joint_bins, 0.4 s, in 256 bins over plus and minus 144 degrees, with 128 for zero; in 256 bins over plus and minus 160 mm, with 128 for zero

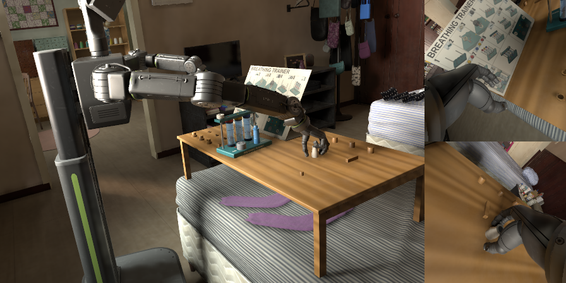R joints 84 31 -114 47 84 -34 34, 715 -304 236, 0 0 -100, 99 -10 0, 40, tips 12 13 105, 20 66 105, 5 65 105, -9 34 55, -18 32 50. L joints 99 69 -106 109 75 -47 27, 538 280 352, 0 0 -100, -94 34 0, 43, tips 12 -12 104, 20 -67 105, 5 -67 105, -8 -34 55, -18 -33 50. Torso joints 673. Base. Camera 107 -1346 698, 22 92 -31, 96 -26 -10

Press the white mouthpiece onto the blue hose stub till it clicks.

128 128 128 128 128 128 128 90 128 133 128 128 124 128 128 124 128 128 128 128 128 128 128 128 128 128 128 128 128 128 135 128 128 128 128 128 128 128 128 128 128 128 128 128 128 128 128 128 128 128
